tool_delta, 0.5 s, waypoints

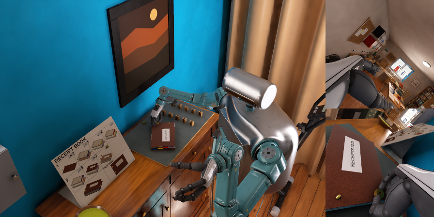R -79 1295 1604, 1 100 1, -65 1 -76, 7, tips 17 30 107, 18 61 107, 7 44 67. L 18 728 637, -99 0 -11, -11 0 99, 96, tips 15 12 123, 21 -106 124, 4 -106 125. Base. Camera 1339, -2 59 81, 100 3 0

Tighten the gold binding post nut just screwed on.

R501499501499501624493t501508496i501493496m500501496 L500499501500500500500 B500500500
